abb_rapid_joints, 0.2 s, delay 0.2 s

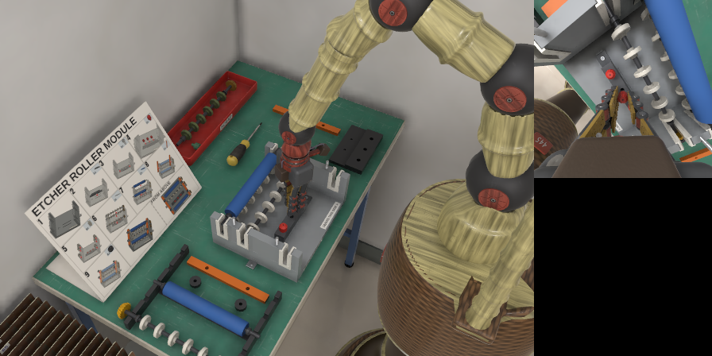R joints 0 11 45 104 1 19 -61, 464 2 78, 0 0 -100, 87 -50 0, 19. Torso joints 361. Base. Camera 95 818 1232, 31 -57 -76, -88 -48 0
MoveAbsJ [0.0,11.2,45.5,104.1,0.5,19.0,-60.5], vmax, fine, tool0;
g_MoveTo 18.8;
Set_torso [360.9];
Set_base [0.0,0.0,0.0];

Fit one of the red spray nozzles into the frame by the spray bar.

MoveAbsJ [0.0,12.8,46.5,103.2,0.6,17.1,-60.7], vmax, fine, tool0;
g_MoveTo 10.0;
Set_base [-0.1,0.0,0.0];
